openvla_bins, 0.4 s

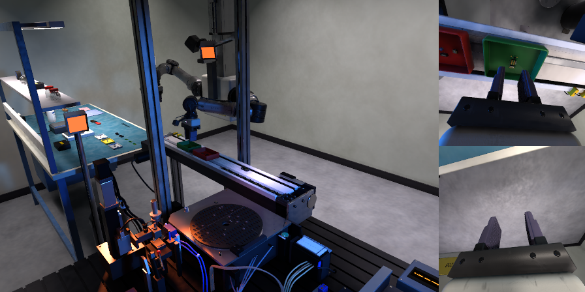R -443 -327 2267, 4 93 37, -64 -26 73, 47. L -145 -43 1608, -2 95 31, -64 -26 73, 27. Base. Camera 771, -4 -93 -37

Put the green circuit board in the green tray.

128 128 128 128 128 128 127 145 81 127 129 128 128 132 128 128 128
